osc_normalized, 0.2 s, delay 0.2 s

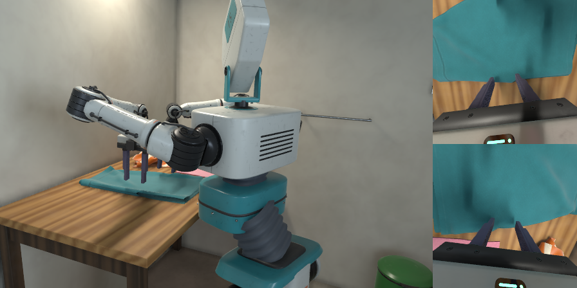R 549 -95 850, 13 5 -99, 92 36 14, 60. L 483 109 865, 5 1 -100, -87 -48 -5, 60. Base. Camera -545 769 1290, 66 -71 -23, -73 -69 4

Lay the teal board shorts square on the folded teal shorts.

[0.004, -0.001, -0.069, -0.025, 0.070, 0.000, 0.06, -0.016, -0.014, -0.091, -0.005, 0.015, -0.053, 0.06, 0.000, 0.000, 0.000]
